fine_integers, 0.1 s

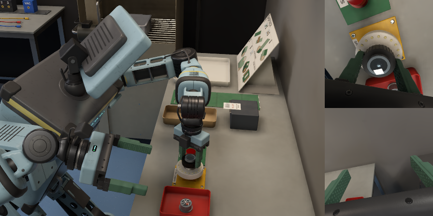R 490 -328 379, 92 29 -26, 28 -96 -6, 110. L 484 83 81, -1 -1 -100, 93 -36 0, 54. Camera 731 -885 896, -29 80 -52, 94 33 -1
49011,-32781,37859,-23095,-2779,-17598,11000,48392,8339,8077,25891,17774,-139,5383

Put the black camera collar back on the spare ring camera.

49003,-32738,37869,-23095,-2783,-17599,11000,48477,8376,7884,29516,10726,-8,4402
